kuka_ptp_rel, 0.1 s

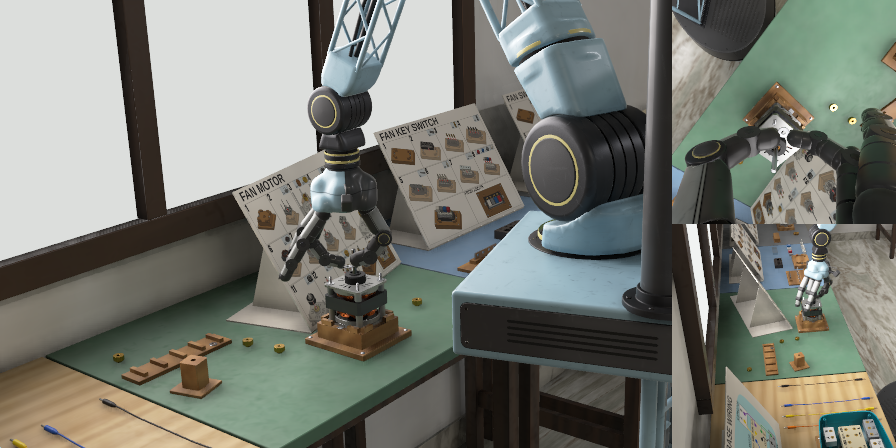R joints 35 28 11 127 -12 25 -39, 519 -217 963, 1 0 -100, 91 42 0, 7, tips 0 -17 158, 30 107 171, 0 14 160, -30 100 173. Torso joints 580. Base. Camera -184 1257 1524, 42 -86 -29, -90 -42 -6

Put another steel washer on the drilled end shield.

PTP_REL {A1 -0.13, A2 0.69, A3 -0.42, A4 0.24, A5 -0.32, A6 -0.98, A7 0.07}
GRIP(0.0)
SET_middle({middle_x 0.0, middle_y -1.3, middle_z -0.4})
